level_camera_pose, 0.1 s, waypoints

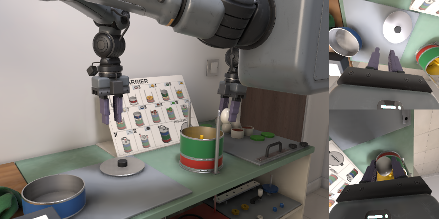R 227 258 1005, -12 99 -7, 48 0 -87, 42. L -150 218 812, 0 100 0, 80 0 60, 28. Base. Camera 414, 0 23 97, 100 -1 0
R557564501488599493548500413042 L463555453500600500580500560028 B500500500

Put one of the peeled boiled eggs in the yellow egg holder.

R548564494488599493552500415039 L462555453
